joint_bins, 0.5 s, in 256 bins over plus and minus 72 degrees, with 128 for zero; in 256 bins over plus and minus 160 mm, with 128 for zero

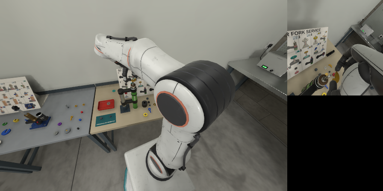R joints -14 -2 103 -67 99 68, 536 -18 1098, 0 0 -100, 21 -98 0, 19, tips 24 38 155, 25 93 156, 9 63 91, -14 60 82, -31 58 74. Torso joints 455. Base. Head -23 48. Camera 14 126 1521, 62 -26 -74, -39 -92 0

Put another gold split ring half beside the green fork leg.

119 117 133 124 140 126 9 128 130 127 128 126 128 128 129 126 128 129 127 128 129 126 128 128 128 128 128 128
